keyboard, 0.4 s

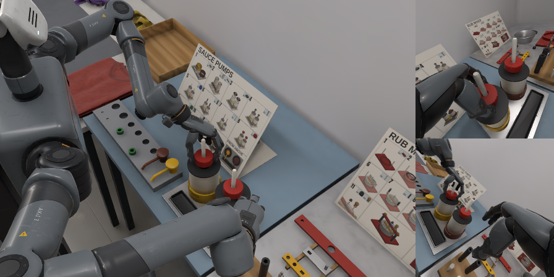R 73 824 484, 3 96 27, 41 -26 88, 73, tips 16 2 123, 28 91 125, 6 91 124, -13 40 66. L -12 925 775, 5 93 -37, -99 0 -13, 48, tips 17 -11 124, 26 -76 125, 6 -76 124, -13 -42 57. Base. Camera 1967, 0 74 68, 100 0 0

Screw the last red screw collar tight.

R> x1 L> w1 e12 x15
